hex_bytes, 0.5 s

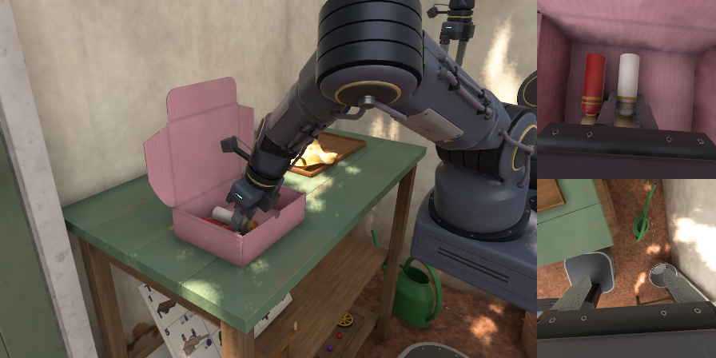R 555 170 1227, 0 100 0, 73 0 69, 110. L -56 410 691, -35 90 25, 58 0 81, 27. Base. Camera 427, 0 41 91, 100 0 0

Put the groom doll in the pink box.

8008008008008008000007FC80480A800800800A12800800800
